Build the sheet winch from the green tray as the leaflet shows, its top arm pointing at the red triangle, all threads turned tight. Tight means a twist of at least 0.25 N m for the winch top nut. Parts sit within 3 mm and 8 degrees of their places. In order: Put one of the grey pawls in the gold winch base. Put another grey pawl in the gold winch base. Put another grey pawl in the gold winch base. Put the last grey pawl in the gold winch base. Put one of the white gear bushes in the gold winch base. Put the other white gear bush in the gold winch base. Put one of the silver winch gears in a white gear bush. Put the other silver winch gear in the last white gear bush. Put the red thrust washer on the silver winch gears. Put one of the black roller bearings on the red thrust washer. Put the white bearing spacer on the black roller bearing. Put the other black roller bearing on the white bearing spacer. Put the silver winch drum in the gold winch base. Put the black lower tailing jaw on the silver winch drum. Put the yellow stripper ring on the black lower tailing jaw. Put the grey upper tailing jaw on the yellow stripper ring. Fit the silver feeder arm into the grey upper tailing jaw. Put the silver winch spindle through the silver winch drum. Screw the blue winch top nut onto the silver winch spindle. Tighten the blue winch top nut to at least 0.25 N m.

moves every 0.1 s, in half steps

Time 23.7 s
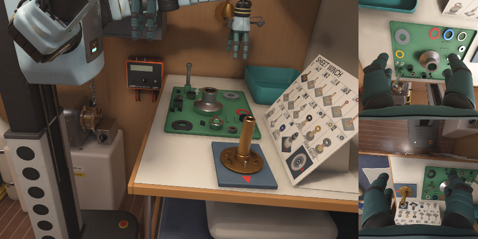C528 R480530433500600500497500600112t519434631i519566631m481566631r481434631e476489358 L561560514500600500503500400112t519566631i519434631m481434631r481566631e488516537

R498500498 L496498499
B500495504
B499483514
L497498496 B498468527
B498457537
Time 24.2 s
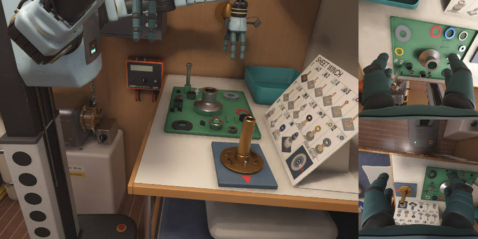C528 R480530429500600499492501600112t519434631i519566631m481566631r481434631e480490354 L557560514500600499509499400112t519566631i519434631m481434631r481566631e484516533

B498452540
B498456537
B498466528
R498498514 B499481516
hold
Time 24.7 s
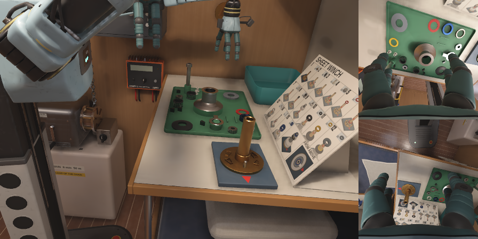C528 R483530415500600501481499598112t519434631i519566631m481566631r481434631e491489343 L550560508500600500519500402112t519566631i519434631m481434631r481566631e474516521

hold
hold
hold
hold
hold
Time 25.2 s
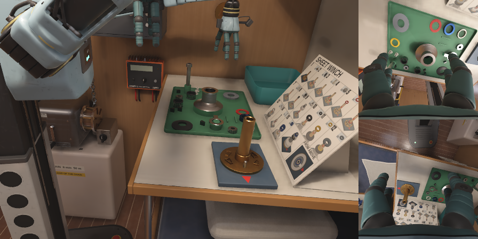C528 R482530417500600500481500598112t519434631i519566631m481566631r481434631e491489343 L549560509500600500519500402112t519566631i519434631m481434631r481566631e474516521

hold
hold
hold
hold
hold
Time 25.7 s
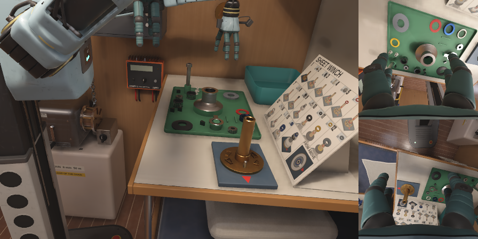C528 R482530417500600500481500598112t519434631i519566631m481566631r481434631e491489343 L550560510500600500519500402112t519566631i519434631m481434631r481566631e474516521

hold
R500500500
R505504507504498499500
R515510520510496496500
R530518534519494493500
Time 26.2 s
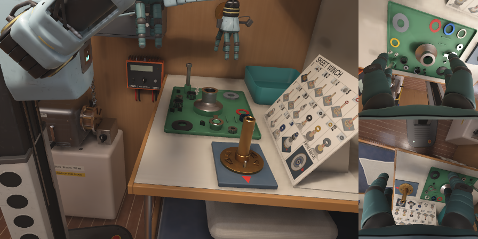C528 R484531419501600503480497598112t519434631i519566631m481566631r481434631e491490343 L549560510500600500519500402112t519566631i519434631m481434631r481566631e474516521

R548526551527490490500
R565534567536484484500
R580540583545480479500
R594542595552476470500e534566499
R603542603557470463500e536578498
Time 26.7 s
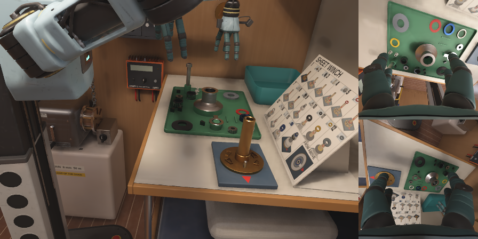C528 R499539435511595530467475591112t519434631i519566631m481566631r481434631e496498343 L550560510500600500519500402112t519566631i519434631m481434631r481566631e474516521

R610542610561464452500e536590496
R610540610564458441500e532598495
R604536607564452431500e527610492
R588534600565448421500e519614489
R568530589564450417500e510614488
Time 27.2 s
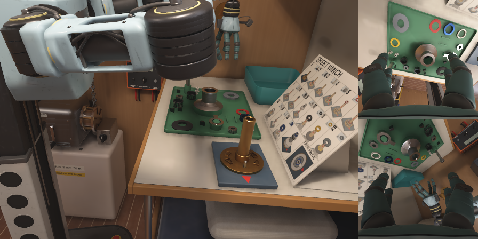C528 R521546458528564571428464560112t519434631i519566631m481566631r481434631e503517343 L550560510500600500519500402112t519566631i519434631m481434631r481566631e474516521

R550526571567466435500e504588487
R530524550566484471500e500550488
R509524533562488507500e499514492
R468514529551470518500e500492502 Le503496495
R409494540538436500500
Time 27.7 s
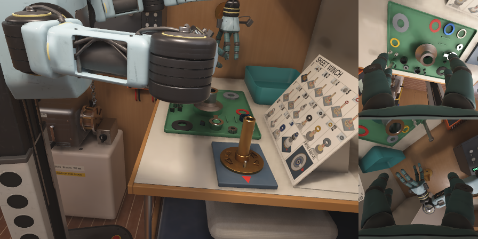C528 R525549469521524595416455530112t519434631i519566631m481566631r481434631e503526342 L550560509500600500519500402112t519566631i519434631m481434631r481566631e474516521

R353484545522408472500e511480535
R319498532506390450500e515484542
R311538505486384439500e515484546
R332582472467386432500e514484550
R369616441451396431500e512484553
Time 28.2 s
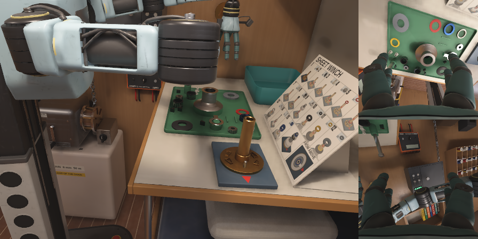C528 R490554472459530586409485462112t519434631i519566631m481566631r481434631e505523349 L549560510500600500519500402112t519566631i519434631m481434631r481566631e474516521

R419636420438408429500e510482551
R469638408430424426500e509486547
R513630403425440425500e507484547
R548612405427456424500e506488541
R573590412432468428500e504488540
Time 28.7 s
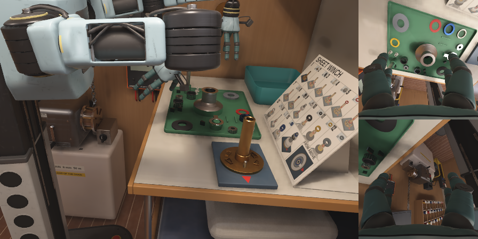C528 R487581453457583537432498427112t519434631i519566631m481566631r481434631e507520357 L550560510500600500519500402112t519566631i519434631m481434631r481566631e474516521

R587564422441478430500e503490534
R589542434448486437500e501486534
R583524447457492444500e501486530
R568512459466496453500e501494522
R552504470476498463500e501496518
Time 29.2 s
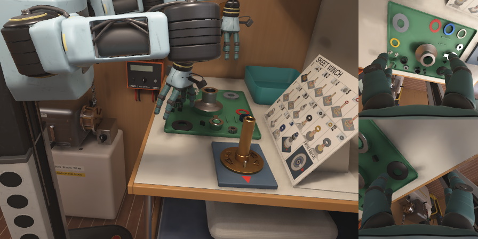C528 R504589441492600505437499422112t519434631i519566631m481566631r481434631e507518363 L550560510500600500519500402112t519566631i519434631m481434631r481566631e474516521

R533500481484500476500
hold
hold
R502498498
hold
hold
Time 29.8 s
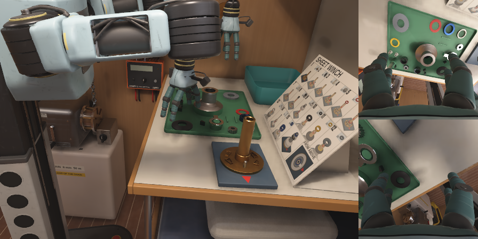C528 R508589439500600500437499422112t519434631i519566631m481566631r481434631e507517364 L550560510500600500519500402112t519566631i519434631m481434631r481566631e474516521

hold
hold
R496498499
hold
R495498497
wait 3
Rt500493497i500506497m500497499r500503499
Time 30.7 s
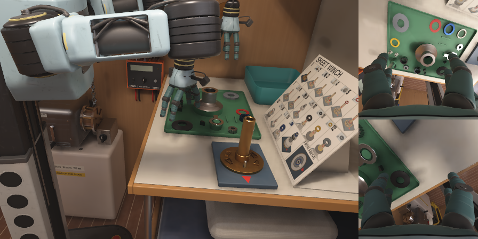C528 R507589439500600500437500422112t519434631i519566631m481566631r481434631e507517364 L550560510500600500519500402112t519566631i519434631m481434631r481566631e474516521

Rt500486493i500514493m500492501r500508501
Rm500476505r500524505
Rm500476504r500524504
Rm500476503r500524503
Rm500476500r500524500
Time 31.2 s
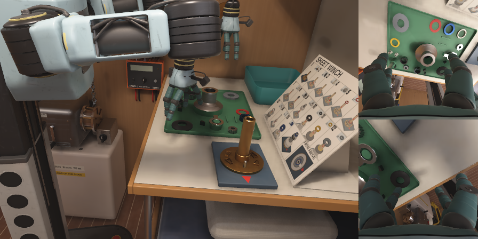C528 R507589439500600500437499422112t519420624i519579625m481543635r481458635e507517364 L550560510500600500519500402112t519566631i519434631m481434631r481566631e474516521

Rm500479499r500521499
Rm500483498r500517498
Rm500488497r500512497
Rm500492497r500508497
hold
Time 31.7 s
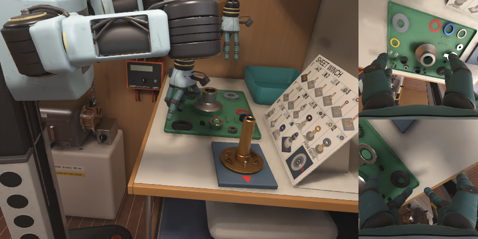C528 R507589439499600500437499422112t519420624i519579624m481519633r481481633e507517364 L550560510500600500519500402112t519566631i519434631m481434631r481566631e474516521

hold
Rm500499499r500501499 L481498493509490509500t500488500i500512500m500512500r500488500
L459498486519482517500
L425500475531472528500t500489500i500511500m500511500r500489500
L397500465537464533500t500489499i500510499m500510499r500490499e496476501
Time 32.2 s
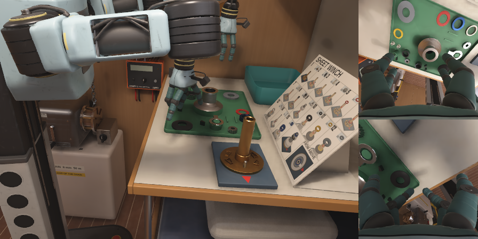C528 R507589439499600500437499422112t519420624i519579624m481517631r481483631e507517364 L542560507489599510529512405092t519554631i519446631m481446631r481555631e474515521

L378500460545458540500t500489500i500511500m500511500r500489500e495462493
L368500460549452543500t500489500i500511500m500511500r500489500e501452480
L366502460552450547500t500488500i500512500m500512500r500488500e505450467
L366502460552450549500t500488500i500511500m500511500r500488500e507444454
L367502462552448549500t500490500i500511500m500511500r500489500e507436440
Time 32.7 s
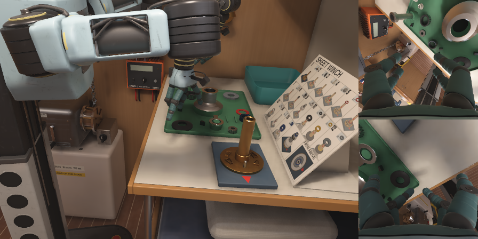C528 R507589439499600500437499422112t519420624i519579624m481517631r481483631e507517364 L516561500455583532546553428058t519536631i519461631m481461631r481539631e473506518

L365502464552448549500t500495500i500505500m500505500r500495500e506434432
L363504467552448549500t500497500i500505500m500505500r500495500e507444428
L360508469552450549500t500496499i500505499m500505499r500495499e508460436
L351526477548458549500t500487497i500520496m500520496r500480496e510484458
L344546486540470550500t500495499i500508499m500508499r500492499e512508484
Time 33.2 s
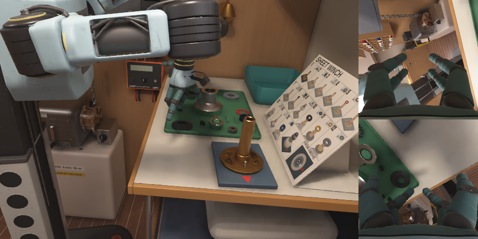C528 R507589439499600500437499422112t519420624i519579624m481517631r481483631e507517364 L491562494424554537542584464042t519528630i519470631m481470631r481530631e474495507

L342572502524494549500t500503501i500499501m500499501r500502501e515536508
L349592519505516546500e520562525
R501494504 L360612534489534544500i500493501m500493501r500507501e525586531
R507490509500500498500 L371624544478546542500e525608532
R529498528497500494500 L378632549472552543500e521630533
